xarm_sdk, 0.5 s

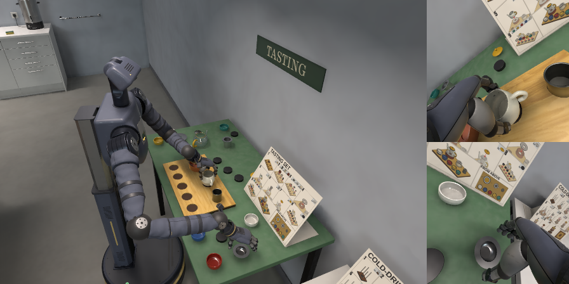R 543 -436 60, 0 0 -100, 100 1 0, 86, tips 15 -4 124, 21 97 126, 4 97 125, -12 98 122, -28 98 106. L 439 28 78, 0 0 -100, -94 -35 0, 65, tips 15 -8 124, 24 -88 126, 6 -87 125, -10 -43 56, -22 -42 51. Base. Camera 324 -1249 1186, 9 82 -56, 99 -11 0
right.set_servo_cartesian([542.6, -436.2, 60.3, 179.9, 0.0, 90.5])
right.set_gripper_position(763)
right.move_thumb(15.1, -3.9, 124.2)
right.move_index(21.0, 97.3, 125.7)
right.move_middle(4.0, 97.4, 125.3)
right.move_ring(-12.4, 97.9, 121.7)
right.move_little(-28.2, 98.3, 105.6)
left.set_servo_cartesian([438.8, 28.1, 78.4, -180.0, -0.1, -69.7])
left.set_gripper_position(575)
left.move_thumb(14.7, -7.7, 124.5)
left.move_index(23.8, -87.6, 125.5)
left.move_middle(5.9, -87.5, 125.2)
left.move_ring(-10.4, -43.1, 55.7)
left.move_little(-21.7, -41.5, 51.1)
base.move(0.0, 0.0, 0.0)

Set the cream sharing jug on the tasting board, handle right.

right.set_servo_cartesian([542.6, -435.9, 60.5, 179.9, 0.0, 90.5])
right.set_gripper_position(762)
right.move_thumb(15.2, -4.0, 124.2)
right.move_index(20.9, 97.4, 124.9)
right.move_middle(4.1, 97.7, 125.2)
right.move_ring(-12.5, 97.5, 121.7)
right.move_little(-28.2, 98.1, 105.6)
left.set_servo_cartesian([439.8, 27.9, 66.7, -180.0, -0.1, -69.7])
left.set_gripper_position(443)
left.move_thumb(16.7, -34.7, 120.5)
left.move_index(22.7, -74.7, 124.5)
left.move_middle(6.9, -74.5, 123.2)
left.move_ring(-10.6, -42.8, 55.6)
left.move_little(-21.2, -41.5, 51.2)
